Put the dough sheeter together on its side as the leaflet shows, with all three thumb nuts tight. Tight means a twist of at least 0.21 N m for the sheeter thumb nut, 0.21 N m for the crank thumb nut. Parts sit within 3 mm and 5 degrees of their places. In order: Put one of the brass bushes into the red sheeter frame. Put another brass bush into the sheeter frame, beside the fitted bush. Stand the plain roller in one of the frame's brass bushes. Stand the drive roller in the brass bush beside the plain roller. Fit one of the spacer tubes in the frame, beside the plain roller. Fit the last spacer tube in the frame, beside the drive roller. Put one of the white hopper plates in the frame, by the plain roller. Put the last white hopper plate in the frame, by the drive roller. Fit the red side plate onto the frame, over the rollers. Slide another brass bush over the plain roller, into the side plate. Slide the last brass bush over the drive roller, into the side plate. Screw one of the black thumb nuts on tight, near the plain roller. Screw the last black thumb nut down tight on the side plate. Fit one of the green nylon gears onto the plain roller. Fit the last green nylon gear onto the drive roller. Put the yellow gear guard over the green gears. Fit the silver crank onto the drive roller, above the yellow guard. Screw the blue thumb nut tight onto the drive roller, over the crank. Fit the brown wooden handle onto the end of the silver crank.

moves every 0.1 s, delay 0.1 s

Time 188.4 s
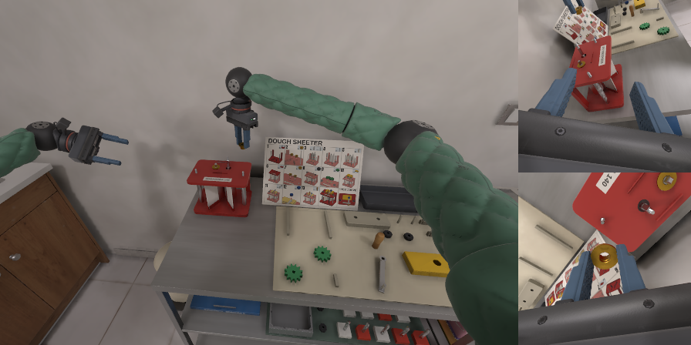C536 R479599430501600500428501569029e590565372 L386593406595530509490555417065e317574275

R474520517
R486520511e472507504
R492518506
R497512503
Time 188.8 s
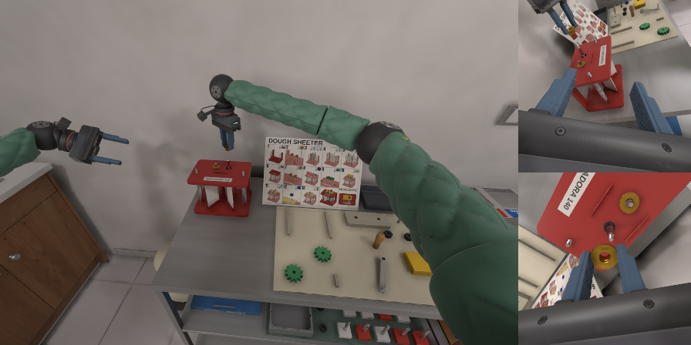C536 R466606437500600500429500570029e577567375 L387592406595530509490555417065e317574274

R500509500
R501504499
R501502499
hold
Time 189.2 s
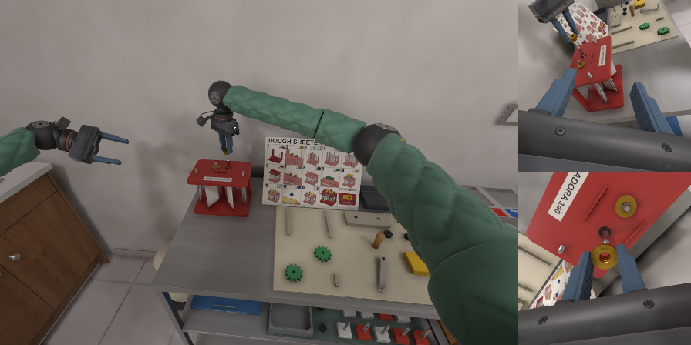C536 R465611439500600501429499570029e575568375 L387592406595530509490555417065e317574274

hold
hold
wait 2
R502499499
R503499499
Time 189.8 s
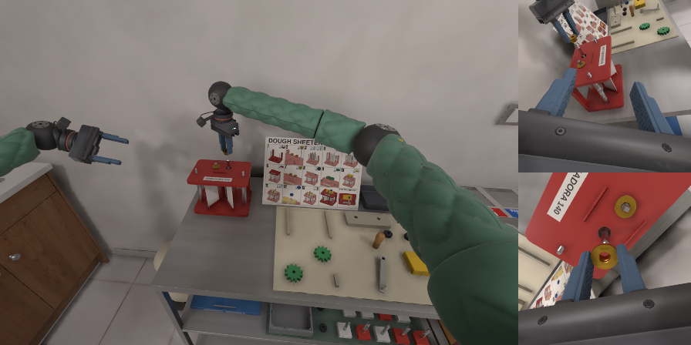C536 R465611439500600501429500570029e575569375 L387592406595530509490555417065e317574274

hold
hold
R502498498
hold
R501498499500501500500
